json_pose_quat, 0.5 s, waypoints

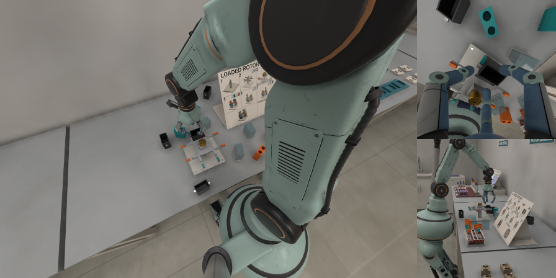R 378 103 146, 1 -1 -100, 9 -100 1, 53, tips 0 -34 146, 31 18 146, -30 18 147. Base. Camera 31 182 666, 45 -21 -87, -42 -91 0
{"arm": {"position": [0.378, 0.103, 0.146], "rotation": [0.007, 0.999, 0.047, 0.003], "gripper": 0.053, "thumb": [0.000, -0.034, 0.146], "index": [0.031, 0.018, 0.146], "middle": [-0.030, 0.018, 0.147]}, "base": [0.000, 0.000, 0.000]}

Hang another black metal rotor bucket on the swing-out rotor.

{"arm": {"position": [0.409, 0.184, 0.164], "rotation": [0.004, 0.911, 0.412, -0.001], "gripper": 0.055, "thumb": [0.000, -0.035, 0.146], "index": [0.031, 0.018, 0.147], "middle": [-0.031, 0.018, 0.146]}}
